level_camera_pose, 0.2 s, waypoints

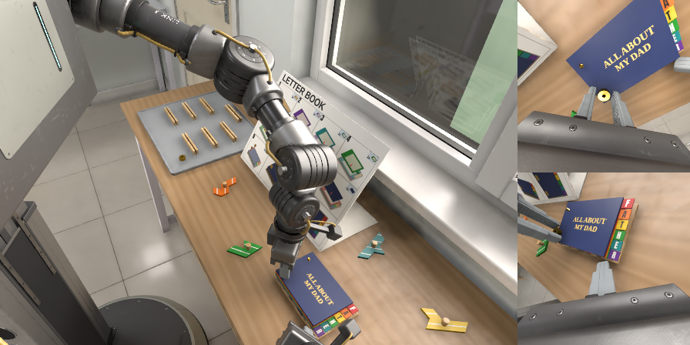R 93 709 314, 7 72 69, 83 35 -44, 0. L 62 683 453, 0 100 0, -35 0 -94, 29. Base. Camera 730, 0 67 75, 100 0 0
R523677328507572569583535456000 L516671363500600500465500406029 B500500500

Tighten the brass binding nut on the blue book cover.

L516671363500600500514500401029
